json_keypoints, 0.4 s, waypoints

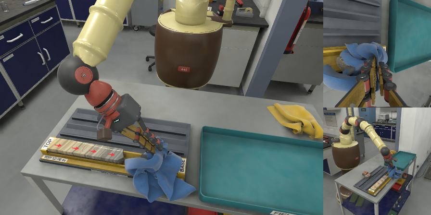R 768 -52 123, -4 60 -80, -4 80 60, 3. Base. Camera 1110 5 583, -74 -9 -67, -15 99 3
{"arm": {"points": [772.5, -124.0, 218.3, 768.7, -61.0, 115.6, 767.9, -42.4, 129.6]}, "base": [0.0, 0.0, 0.000]}

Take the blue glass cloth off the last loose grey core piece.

{"arm": {"points": [770.9, -145.9, 182.6, 770.2, -55.4, 103.2, 770.1, -43.5, 119.3]}, "base": [0.1, -0.1, 0.000]}
